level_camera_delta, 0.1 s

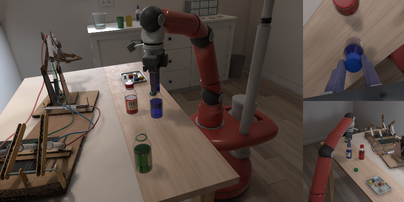R -3 317 688, 0 100 -1, 26 1 97, 29. Camera 443, -2 48 88, 100 5 0

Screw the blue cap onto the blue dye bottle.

R499508499501544500471
